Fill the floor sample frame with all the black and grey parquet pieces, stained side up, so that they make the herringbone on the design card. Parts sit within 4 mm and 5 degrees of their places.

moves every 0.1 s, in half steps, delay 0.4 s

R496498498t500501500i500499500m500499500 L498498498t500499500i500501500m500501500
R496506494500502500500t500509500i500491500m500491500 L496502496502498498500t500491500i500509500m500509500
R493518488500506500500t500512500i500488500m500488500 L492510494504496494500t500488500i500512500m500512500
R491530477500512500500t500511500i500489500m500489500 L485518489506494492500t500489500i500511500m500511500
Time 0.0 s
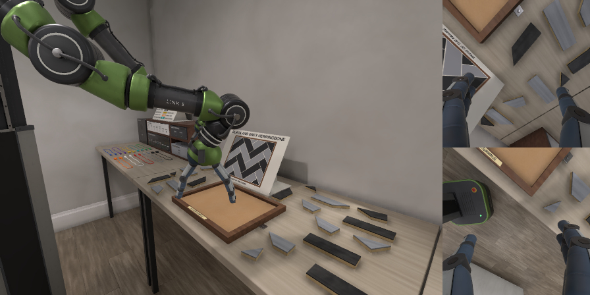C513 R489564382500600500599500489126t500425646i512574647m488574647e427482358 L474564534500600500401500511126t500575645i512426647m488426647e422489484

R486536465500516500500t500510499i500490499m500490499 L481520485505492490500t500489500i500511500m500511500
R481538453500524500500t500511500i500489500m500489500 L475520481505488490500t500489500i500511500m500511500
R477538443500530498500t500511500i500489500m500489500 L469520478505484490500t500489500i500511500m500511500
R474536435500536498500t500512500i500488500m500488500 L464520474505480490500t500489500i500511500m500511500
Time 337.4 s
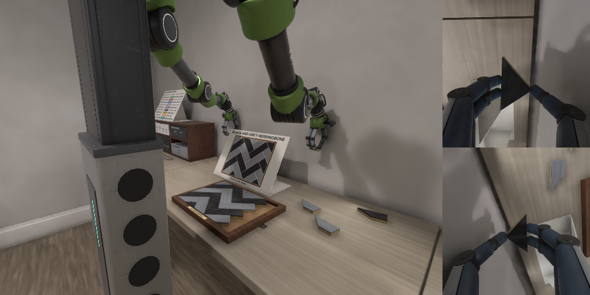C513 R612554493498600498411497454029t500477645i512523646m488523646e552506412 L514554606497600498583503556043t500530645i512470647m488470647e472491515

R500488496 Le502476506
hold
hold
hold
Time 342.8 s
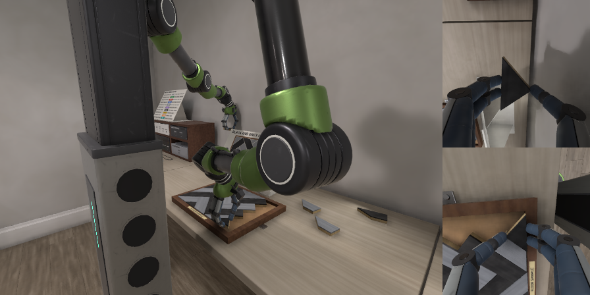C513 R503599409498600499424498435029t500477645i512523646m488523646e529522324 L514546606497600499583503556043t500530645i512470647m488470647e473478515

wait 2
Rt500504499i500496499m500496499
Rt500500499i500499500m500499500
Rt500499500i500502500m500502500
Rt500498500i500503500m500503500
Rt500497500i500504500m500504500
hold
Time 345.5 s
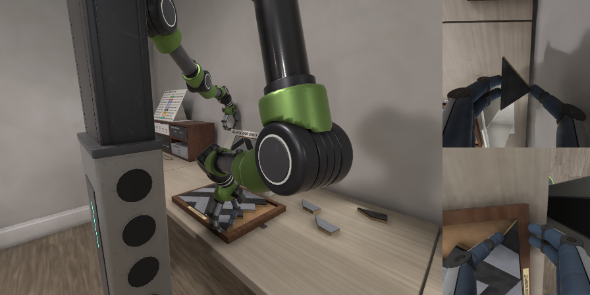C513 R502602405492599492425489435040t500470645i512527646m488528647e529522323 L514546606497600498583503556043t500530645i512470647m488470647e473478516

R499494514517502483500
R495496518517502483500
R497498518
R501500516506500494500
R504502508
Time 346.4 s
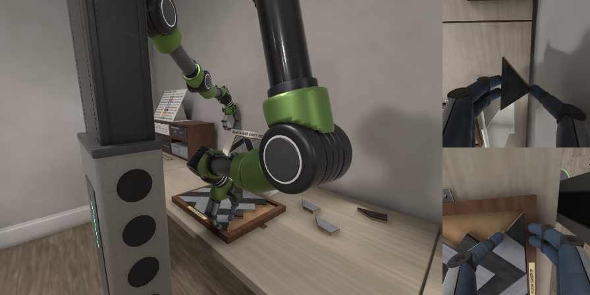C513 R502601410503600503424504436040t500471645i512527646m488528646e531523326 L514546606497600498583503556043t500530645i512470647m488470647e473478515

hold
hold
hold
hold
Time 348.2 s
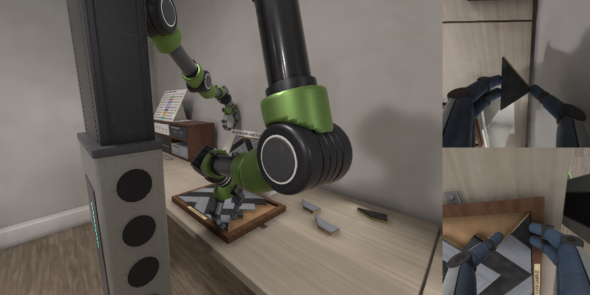C513 R504601410502600503424504436041t500471645i512529647m488529647e530522324 L514546606497600499583503556043t500530645i512470647m488470647e473478516

R500500494t500490501i500511500m500510500
R498496492t500491500i500512499m500512499
R498492492498500502500i500512499m500512499
R500488496494500504500i500505500m500505500
R510484501492500506500i500499500m500500501
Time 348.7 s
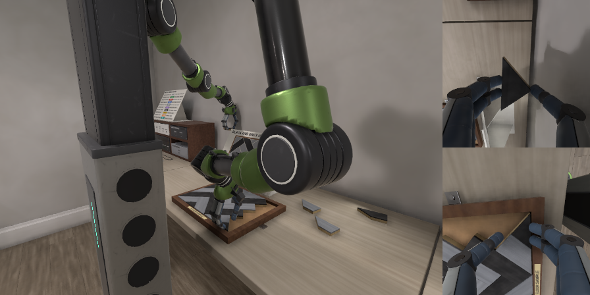C513 R505601410503600503424504436041t500471645i512529647m488529647e530522324 L514546606497600499583503556043t500531646i512471646m488471646e473478516

R521480509492502506500m500498500
R539482516
R555484521498504502500m500498500
R576490526500504500500
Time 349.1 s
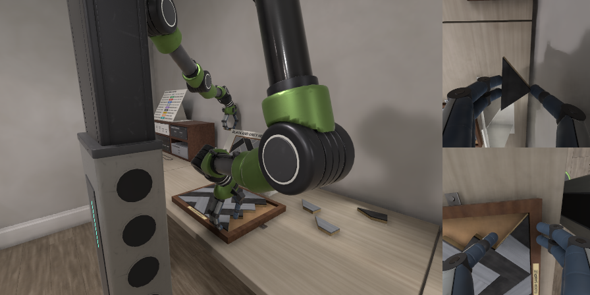C513 R504600410502600502424502435062t500462645i512541646m488540646e530522324 L514546606497600499583503556043t500531646i512471646m488471646e473478515

R590496527500506500500
R602500526502506500500
R608500524502508498500
R611498521502508498500
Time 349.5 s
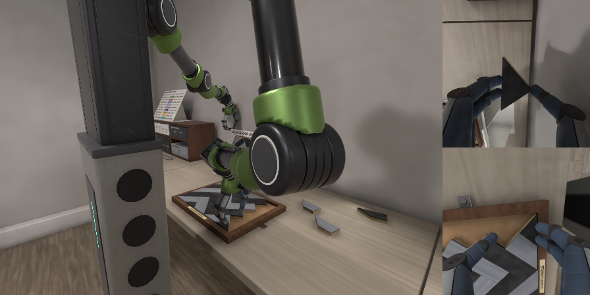C513 R510597412498600498423497436060t500461645i512539646m488538646e525522322 L514546606497600498583503556043t500531646i512471646m488471646e473478515

R615498519500508498500
R617498513500506498500
R619498505500506498500
R616496497502508498500
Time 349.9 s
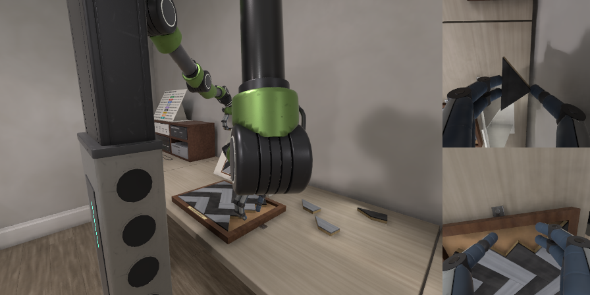C513 R527596417497600498421497439060t500461645i512538646m488538647e515523323 L514546606497600499583503556043t500531646i512471646m488471646e473478515

R616496489502508498500
R613496483500508498500
R611498477500506498500
R607502474500506498500
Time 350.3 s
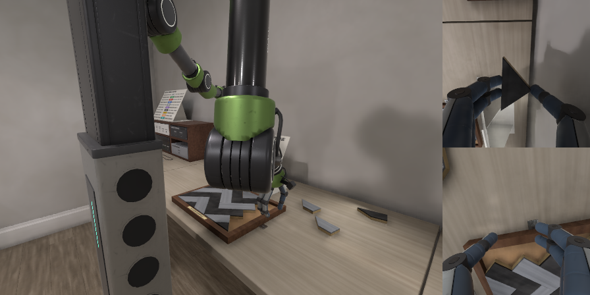C513 R548596420497600498418496443060t500461645i512538646m488538647e508525330 L514546606497600499583503556043t500531646i512471646m488471646e473478515

R602506468500506498500
R590512467500506498500
R574514470500506498500
R555516477
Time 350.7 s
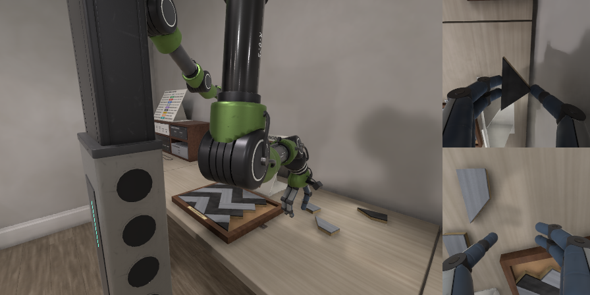C513 R568596418497600498415497447060t500461645i512538646m488538647e506526339 L514546606497600499583503556043t500531646i512471646m488471646e473478515

R537516482
R521514489
hold
R500506498
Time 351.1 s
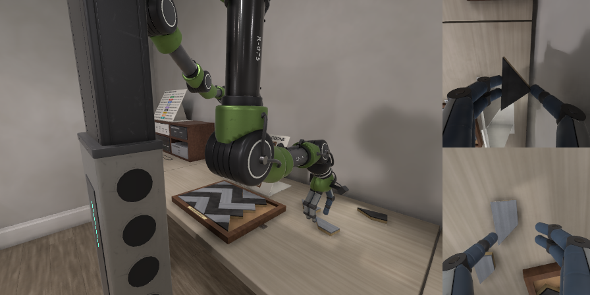C513 R585598413497600498414497450060t500461645i512538646m488538647e509527346 L514546606497600499583503556043t500531646i512471646m488471646e473479515

hold
hold
hold
L491496490500506500500
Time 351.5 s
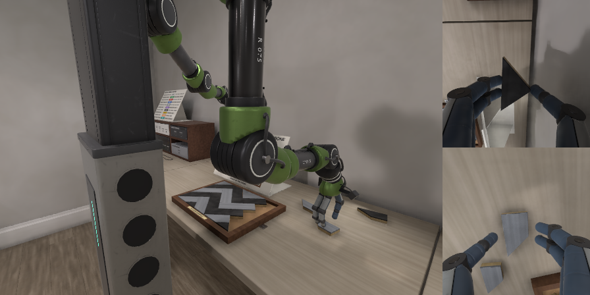C513 R590600411498600498413497450060t500461645i512538646m488538647e511527348 L514546606497600499583503556043t500531646i512471646m488471646e473479515

R500498496 L481494483500512500500
L466492470500516500500
L455490459500516500500
L443488443500518500500
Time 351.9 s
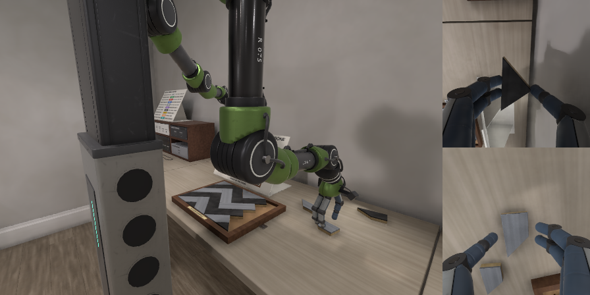C513 R590601411498600498413497451060t500461645i512538646m488538647e511527348 L514546606497600499583503556043t500531646i512471646m488471646e473479515

L432488432500518500500
R500500498 L423490420500518500500
L423492412498516500500
L426496406498516500500
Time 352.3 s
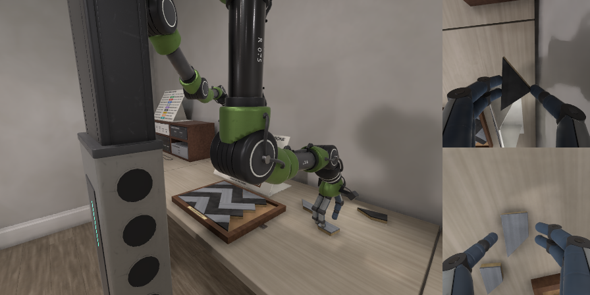C513 R590600411498600498413497450060t500461645i512538646m488538647e511527348 L508545601497600499588503548043t500531646i512471646m488471646e469487511

L434500400498514500500
L446508395498514500500
L455516390498512502500
L467522386498512502500
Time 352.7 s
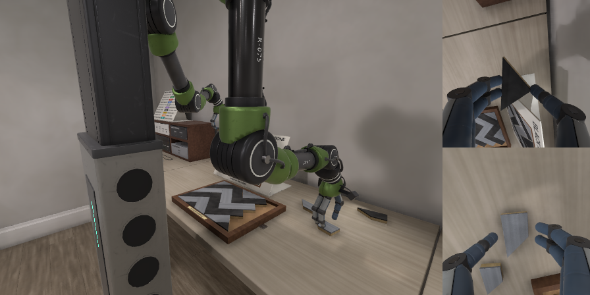C513 R590600411498600498413497451060t500461645i512538646m488538647e511527348 L495543587498600500592502538043t500531646i512471646m488471646e461502500

L477524385498512502500
L489528384498512500500
L497532388498512500500
L505536389498510500500
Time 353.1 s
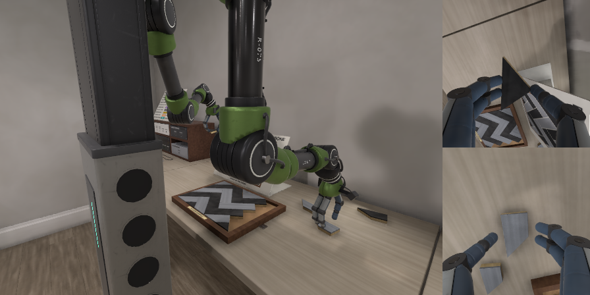C513 R590600411498600498413497451060t500461645i512538646m488538647e511527348 L486544572498600500595502531043t500531646i512471646m488471646e455514485

L511538389498510500500
L522538391498510500500
L530540392498510500500
L536542398500510500500
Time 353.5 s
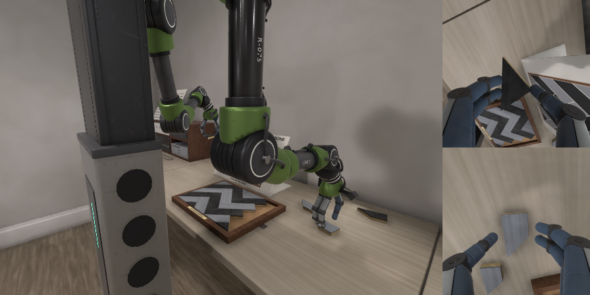C513 R590601411498600498413497451060t500461645i512538646m488538647e511527348 L484550549497600500597503524043t500531646i512471646m488471646e452522468

L540544399500510500500
L544542403500508500500
L546542403498508498500
L550542403498508498500
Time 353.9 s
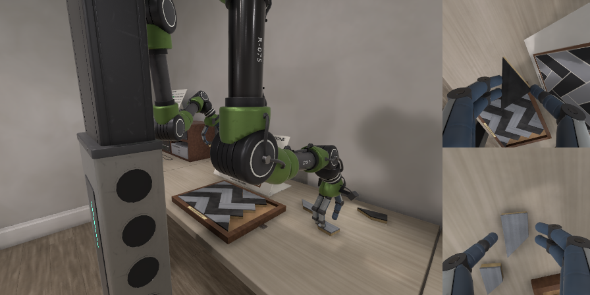C513 R590601411498600498413497451060t500461645i512538646m488538647e511527348 L488558530497600500598503518043t500531646i512471646m488471646e449527450

L554542403500508498500
L558542404500508500500
L562540404500508500500
L565542406500508498500
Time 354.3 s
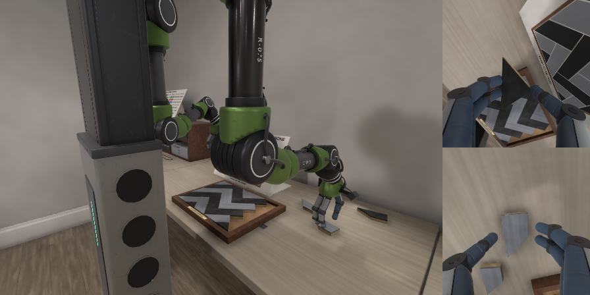C513 R590601411498600498413497451060t500461645i512538646m488538647e511527348 L495564515497600500599503513043t500531646i512471646m488471646e445527436

L565544408500508498500
L567542410500508498500
L567540412500508498500
L567538412498508498500
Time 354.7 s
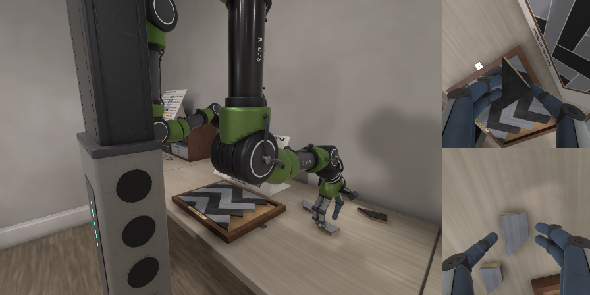C513 R590601411498600498413497451060t500461645i512538646m488538647e511527348 L507573496496600500600504507042t500531646i512471646m488471646e439527428

L567536412498508498500
L571536414498508498500
L571536414500508498500
L571534414500506498500
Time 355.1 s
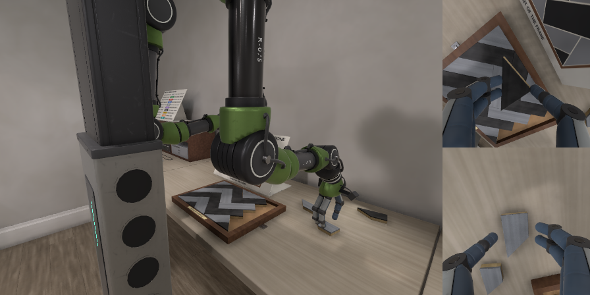C513 R590601411498600498413497451060t500461645i512538646m488538647e511527348 L519581480496600501600504502042t500531646i512471646m488471646e434526428

L571532412500506498500
L571530416498506498500t500491497i500505499
L569528422498506498500
L560522432498506498500
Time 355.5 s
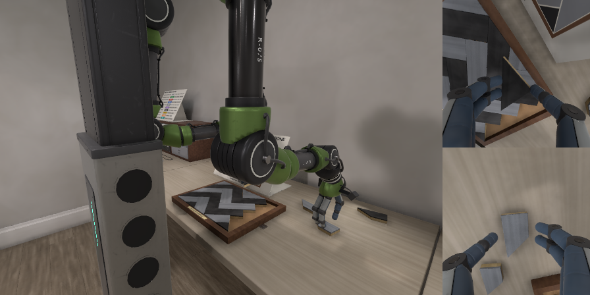C513 R590601411498600498413497451060t500461645i512538646m488538647e511527348 L531587465496600501600504497042t500531646i512471646m488471646e435527433

L549518443
L536512458500504500500
L524508473
L511510485
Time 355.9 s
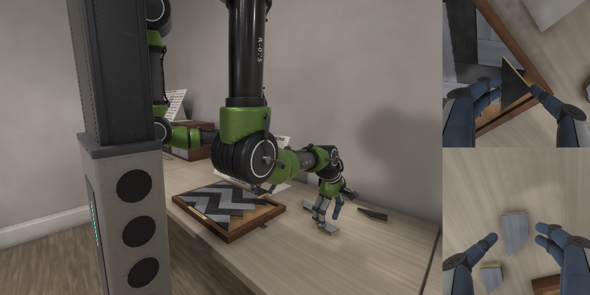C513 R590601411498600498413497451060t500461645i512538646m488538647e511527348 L542592452497600501600503494042t500530645i512471646m488471646e442527437

L502512494
L498510500
L498504500500500498500
hold
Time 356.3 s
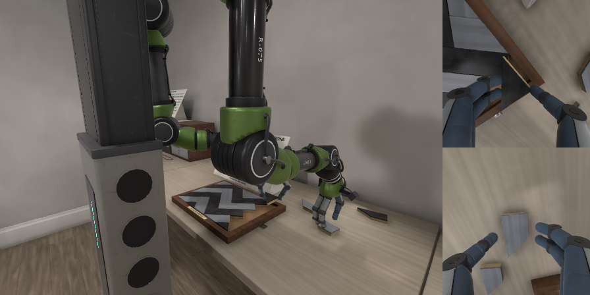C513 R590601411498600498413497451060t500461645i512538646m488538647e511527348 L550595444496600501600504492042t500530645i512470646m488471646e449527438

hold
hold
hold
L498500500
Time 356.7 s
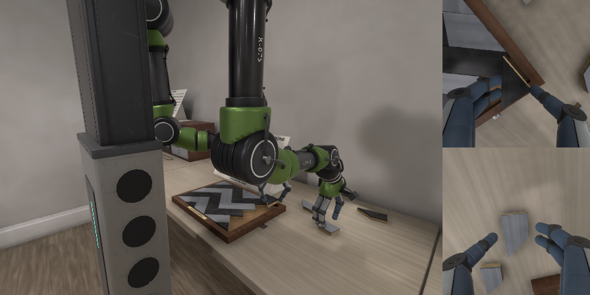C513 R590601411498600498413497451060t500461645i512538646m488538647e511527348 L551597443497600501600503492042t500530645i512470646m488471646e450527438

L498500502
L496500504
L498500502
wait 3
L500502500500500502500
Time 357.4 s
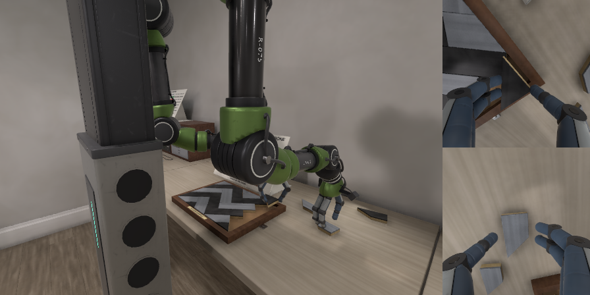C513 R590601411498600498413497451060t500461645i512538646m488538647e511527348 L551597443497600501600503491042t500530645i512470646m488471646e449527438

L502504502500500504500
L502508502
L500512502
L500512500
hold
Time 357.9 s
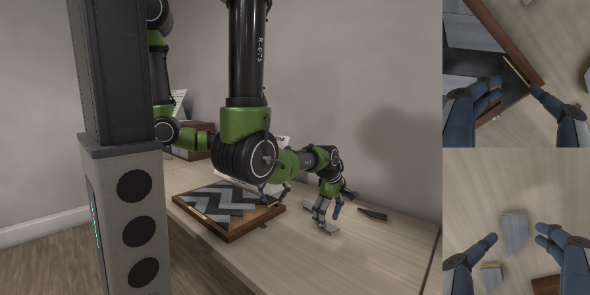C513 R590601411498600498413497451060t500461645i512538646m488538647e511527348 L551598443497600501600503491042t500530645i512470646m488471646e450527438

L498502498
hold
hold
hold
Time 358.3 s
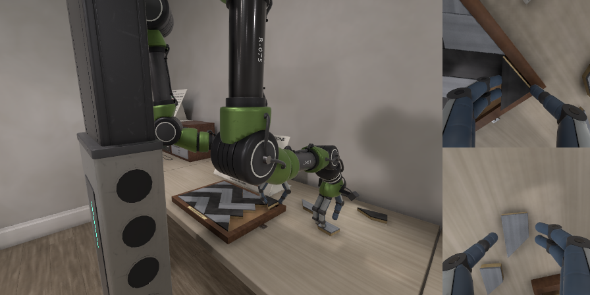C513 R590601411498600498413497451060t500461645i512538646m488538647e511527348 L551599444495600501600505491042t500530645i512470646m488471646e451527438

L500502500
L502504500
hold
hold
hold
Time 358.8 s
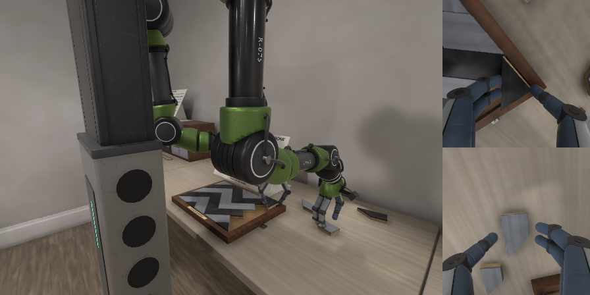C513 R590601411498600498413497451060t500461645i512538646m488538647e511527348 L551600444495600501600505491042t500530645i512470646m488471646e451527438

Lt500494499i500505499m500506498
Lt500498500i500502500m500502500
Lt500501500i500499500m500499500
Lt500502500i500498500m500498500
Lt500503500i500496500m500497500
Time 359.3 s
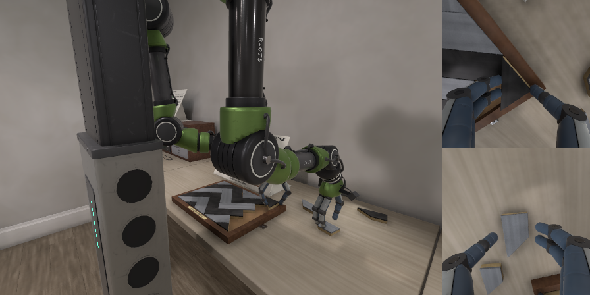C513 R590601411498600498413497451060t500461645i512538646m488538647e511527348 L551601444495600501600505491042t500530645i512470646m488471646e452527438

Lm500497500
hold
Lt500501500
Lt500501500m500499500
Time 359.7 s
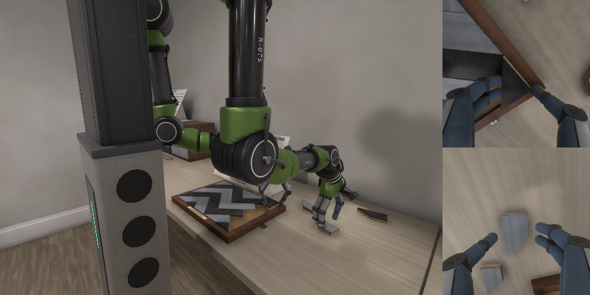C513 R590601411498600498413497451060t500461645i512538646m488538647e511527348 L551601444495600501600505491046t500532645i512469646m488469646e452527438

hold
Lt500501500
hold
hold
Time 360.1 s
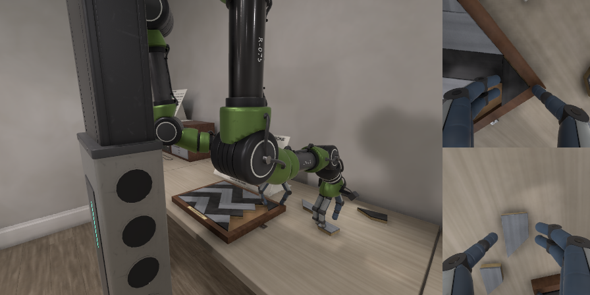C513 R590601411498600498413497451060t500461645i512538646m488538647e511527348 L551601444495600501600505491051t500535645i512466646m488466646e452527438

L498494500
L496486500
L492472500
L486464503
L481468509i500499500
L477482519
L470490532498500498500
L461492544498498498500
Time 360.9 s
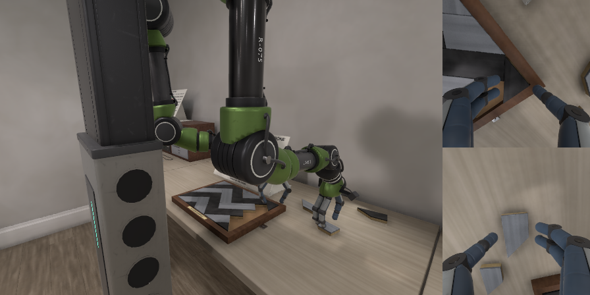C513 R590601411498600498413497451060t500461645i512538646m488538647e511527348 L551598444495600501600505491051t500535645i512466646m488466646e451527438

L447488559
L434486570500496500500
L424480577502496500500
L421478579502494500500
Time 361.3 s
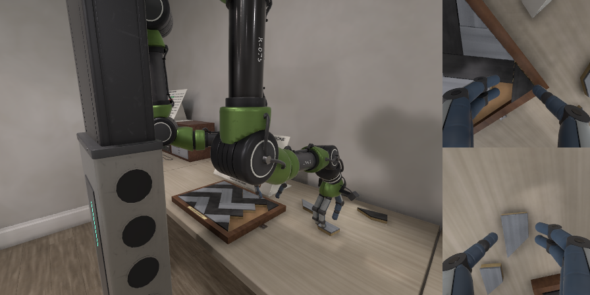C513 R590601411498600498413497451060t500461645i512538646m488538647e511527348 L547594448496600500600504492052t500535645i512466646m488466646e447527438

L416474577
L414474575500494500500
L412472573
L410470573502494502500
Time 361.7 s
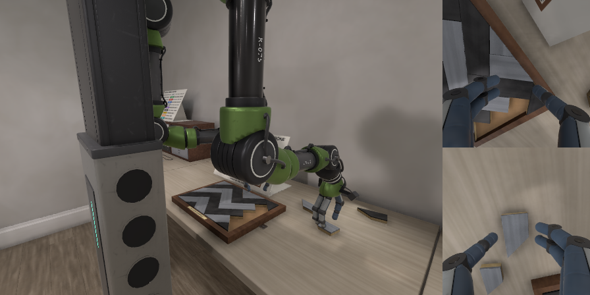C513 R590601411498600498413497450060t500461645i512538646m488538647e511527348 L535592460497600499600503494052t500535645i512466646m488466646e439527435

L408468570502496502500
L406466566502496502500
L406466564500496502500
L403468562500494502500
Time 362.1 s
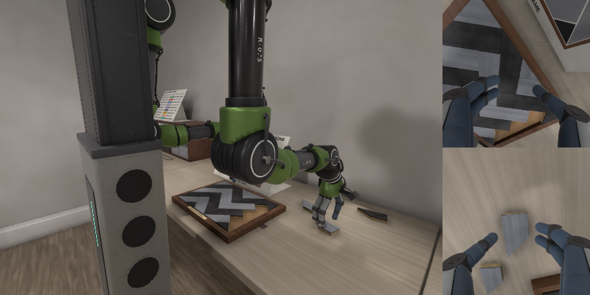C513 R590601411498600498413497451060t500461645i512538646m488538647e511527348 L520587474497600499600502497052t500535645i512466646m488466646e432526429

L401468560
L397468556502494502500
L393468552
L391470551500494502500
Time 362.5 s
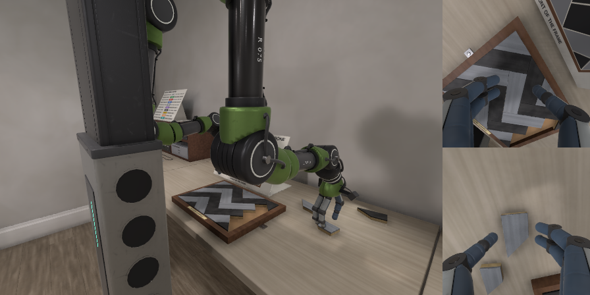C513 R590601411498600498413497451060t500461645i512538646m488538647e511527348 L506582485497600499600503499052t500535645i512466646m488466646e431525422

L391472549
L392474544500496502500
L394478540500496504500
L398480536500494504500
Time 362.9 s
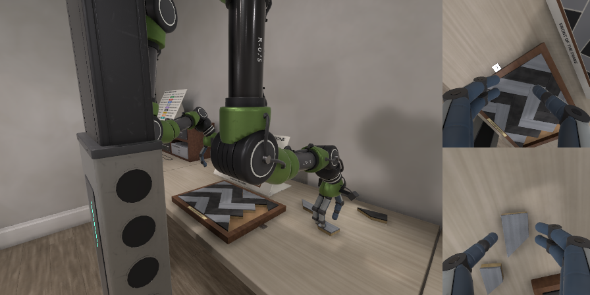C513 R590601411498600498413497451060t500461645i512538646m488538647e511527348 L486576496498600500600502503052t500535645i512466646m488466646e436525416

L408484532
L421486525500496502500
L443490517
L461494510
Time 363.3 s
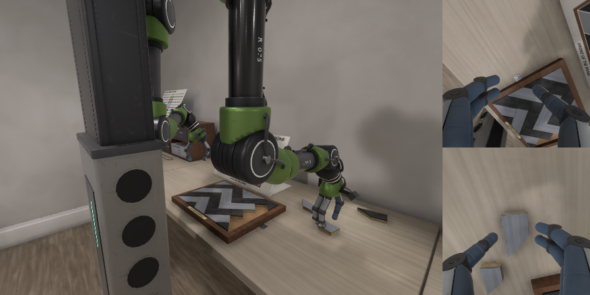C513 R590601411498600498413497451060t500461645i512538646m488538647e511527348 L469572503498600499600502505052t500535645i512466646m488466646e443525418

L478496505
hold
hold
hold
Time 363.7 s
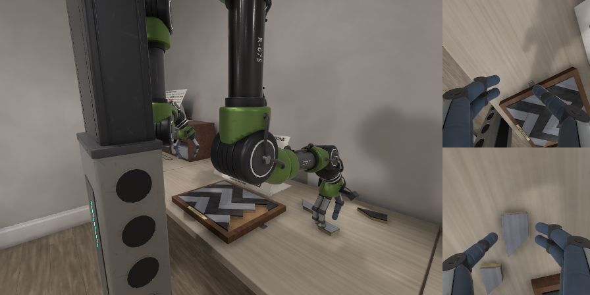C513 R590601411498600498413497451060t500461645i512538646m488538647e511527348 L454569508497600500600503508052t500535645i512466646m488466646e447526422

R500504498
R500510500
R502518500
R500524500
R500522498
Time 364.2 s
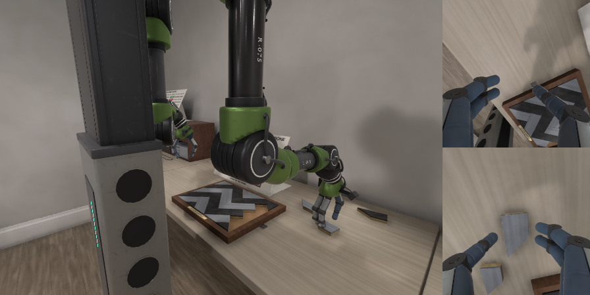C513 R590601411498600498413497451060t500461645i512538646m488538647e511527348 L452569509497600499600503508052t500535645i512466646m488466646e447526424

R500518498
hold
R500504498 L498500498
hold
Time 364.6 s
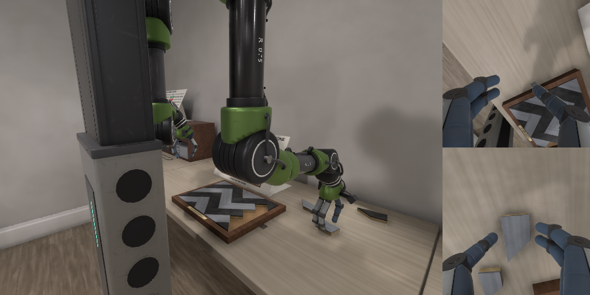C513 R590603411498600498413497451060t500461645i512538646m488538647e512527349 L452569509497600499600503508052t500535645i512466646m488466646e447526424

hold
hold
hold
hold
R498498500
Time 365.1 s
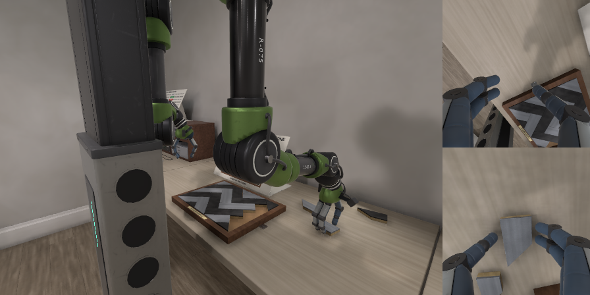C513 R590606411498600498413497451060t500461645i512538646m488538647e512527349 L452569509497600499600503508052t500535645i512466646m488466646e447526424

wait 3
R498500498
hold
hold
R498500498
Rt500504500i500496500m500496500
Rt500505500i500495500m500495500
Rt500505500m500495500
Rt500505500i500495500m500495500
Rt500505500i500495500m500495500
Rt500505500m500495500
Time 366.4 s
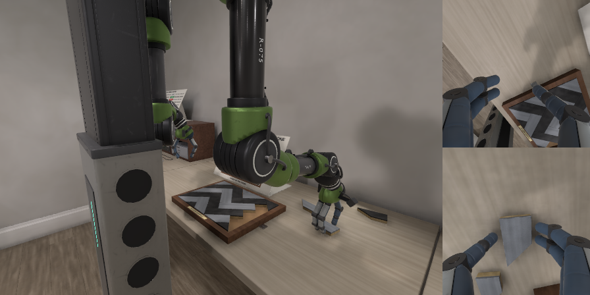C513 R590606411498600498413497451058t500462645i512538646m488537647e512527349 L452569509497600499600503508052t500535645i512466646m488466646e447526424

Rt500501500i500495500m500499500
Rt500501499i500499500m500498499
Rt500505499i500497500m500496499
Rt500509498i500495499m500493498
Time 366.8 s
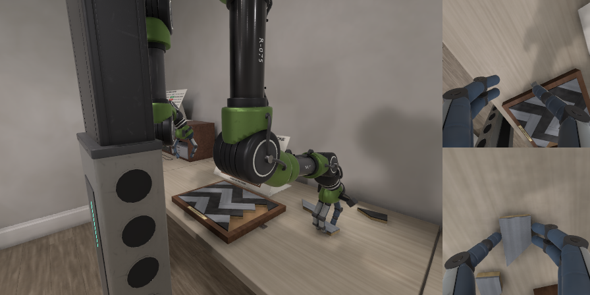C513 R590606411498600498413497451047t500468645i512532646m488531647e512527349 L452569509497600499600503508052t500535645i512466646m488466646e447526424

Rt500510498
Ri500494499m500492499
hold
Ri500493499
hold
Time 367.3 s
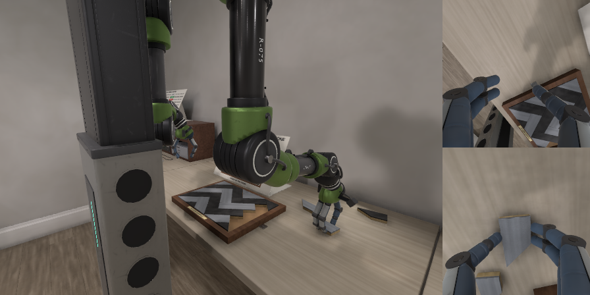C513 R590606411498600498413497451044t500469645i512531647m488530647e512527349 L452569509497600499600503508052t500535645i512466646m488466646e447526424

hold
R498492498
R498486498
R498474498502502502500
R498464500
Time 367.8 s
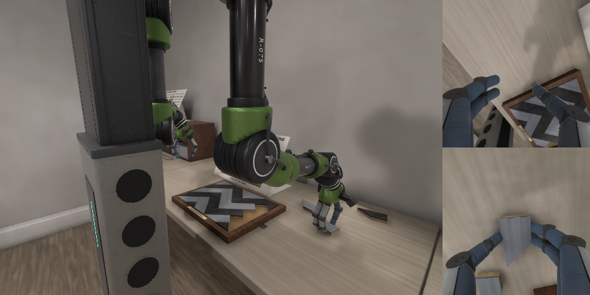C513 R590606411498600498413497451043t500470645i512530646m488530647e512527349 L452569509497600499600503508052t500535645i512466646m488466646e447526424

R498456502500504502500
R496456502500508500500
R492464502500514500500
R488474503500520500500
